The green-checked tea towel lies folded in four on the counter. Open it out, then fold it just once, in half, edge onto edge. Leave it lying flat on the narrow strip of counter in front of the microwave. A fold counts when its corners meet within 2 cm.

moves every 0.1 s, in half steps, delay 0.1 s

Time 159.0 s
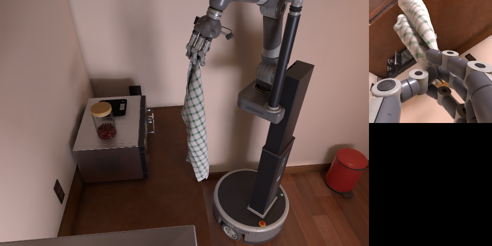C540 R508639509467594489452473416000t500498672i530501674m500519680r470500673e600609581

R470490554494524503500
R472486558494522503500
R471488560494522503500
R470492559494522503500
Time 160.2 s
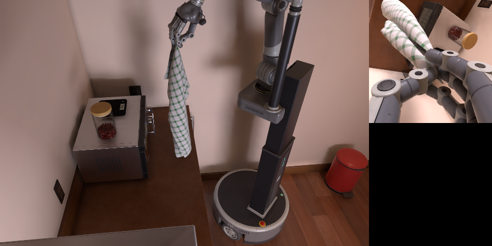C540 R488635547457590492423459451000t500498672i530501674m500519680r470500673e604607590

R479496568495514502500
R479498570495514502500
R483502572495514504500
R484500575495514504500
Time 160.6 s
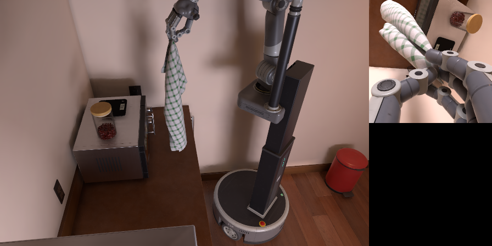C540 R483635562456589493418457462000t500498672i530501674m500519680r470500673e605607592

R483498577495514502500
R480498573495512502500
R480500569496510503500
R485496564496510503500
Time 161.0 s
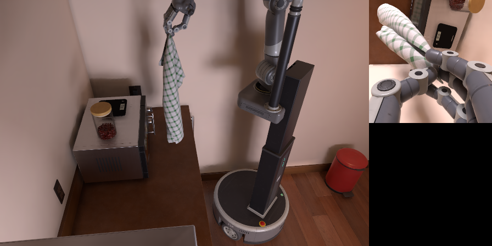C540 R479635579453588494416454472000t500498672i530501674m500519680r470500673e606607594

R488494559496510503500
R489496548496508503500
R487500538497506501500
R491502527
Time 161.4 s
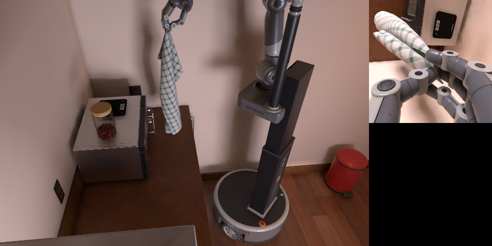C540 R476634592451587495415451479000t500498672i530501674m500519680r470500673e604607595

R495502518499502502500
R500500509499502502500
R503498504
hold
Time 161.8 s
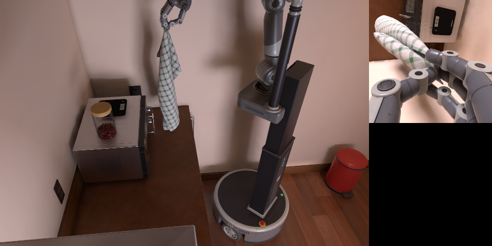C540 R474635596451587495415451481000t500498672i530501674m500519680r470500673e603607595

hold
hold
R500504496
R501510489499500497500
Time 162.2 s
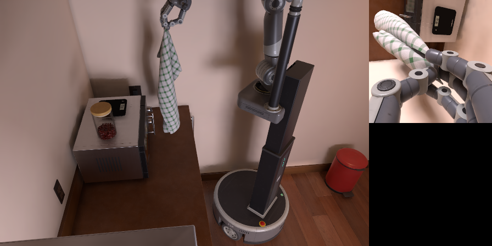C540 R474635596451587495415451481000t500498672i530501674m500519680r470500673e603607595

R501520480
R500528473499500497500
R502534465497500496500
R503542459497500494500
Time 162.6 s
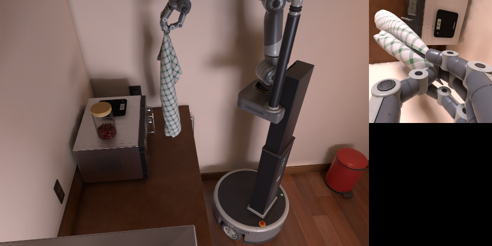C540 R474639592452588494414452482000t500498672i530501674m500519680r470500673e604607595

R502550454497500494500
R502554449497500494500
R503560445497500494500
R504564444497500494500
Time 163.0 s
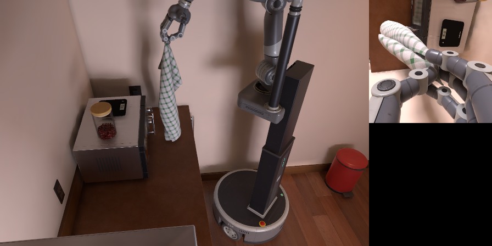C540 R474650582457590492412456483000t500498672i530501674m500519680r470500673e603607594

R505568437497500494500
R505572433495502493500
R505572433495502493500
R504570430497500494500
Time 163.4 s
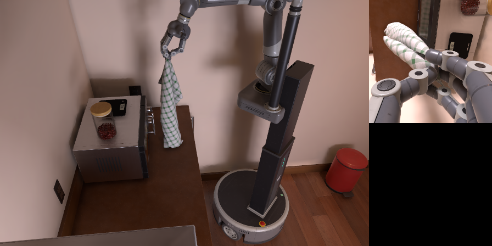C540 R475665568461592490410460485000t500498672i530501674m500519680r470500673e601608592

R505568433497500494500
R505568437494500495500e481504476
R503566441494500495500
R503566443496500495500
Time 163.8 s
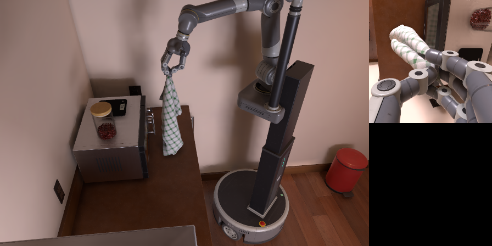C540 R476681554466593487407465486000t500498672i530501674m500519680r470500673e597609588

R503564450496502495500
R506560449
R506558445495500497500
R503560441495500497500
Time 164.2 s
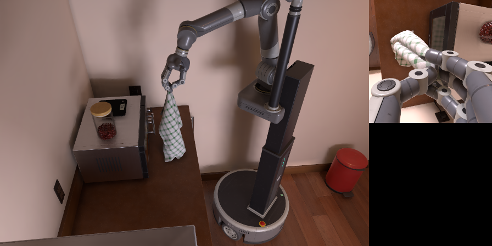C540 R477695541469594485406468488000t500498672i530501674m500519680r470500673e592610583

R501562442495500497500
R502564445495500497500
R500564448495500497500
R499564450495500497500
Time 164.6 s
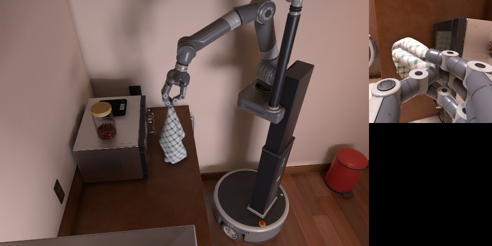C540 R477710528472594482405470489000t500498672i530501674m500519680r470500673e585613577

R499566445495500497500
R498568443495502497500
R499568441495502497500
R501568437495500497500
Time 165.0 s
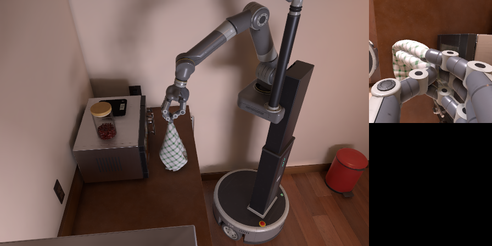C540 R477724516475594479404472491000t500498672i530501674m500519680r470500673e577618570

R500568439495500497500
R500566444495502497500
R497564445494502499500
R497562445494502499500
